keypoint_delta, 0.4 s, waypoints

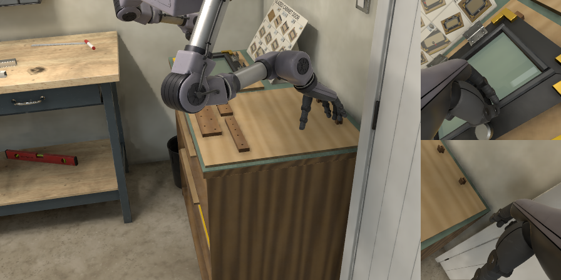R 288 671 1235, 4 100 -9, 84 2 54, 96, tips 15 -12 123, 26 105 124, 5 106 125, -16 106 122, -40 102 103. L -80 793 1987, -28 96 -5, -94 -29 -18, 1, tips 16 -39 123, 21 -54 125, 5 -56 125, -12 -41 61, -27 -38 55. Base. Camera 843, -2 51 86, 100 4 0

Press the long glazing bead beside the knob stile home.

R500500500t500500500i500500500m500500500r500500500 L500500500486496498514504503t499508501i501491500m500493500r500501505l500501504 B500500500
